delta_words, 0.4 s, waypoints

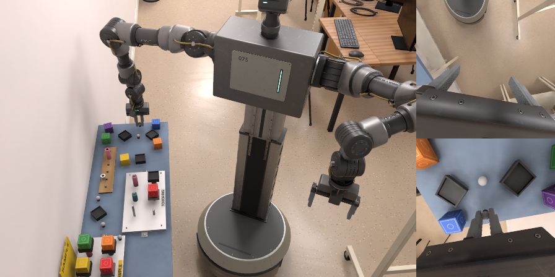R -327 1319 1464, 0 100 0, -99 0 -11, 16. L 395 987 710, 0 100 0, 93 0 -38, 110. Base. Camera 1359, 1 70 72, 100 -2 0

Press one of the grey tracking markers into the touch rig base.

R right 63 up 33 near 146 tipaway 0 close 16 L right 1 B500500500
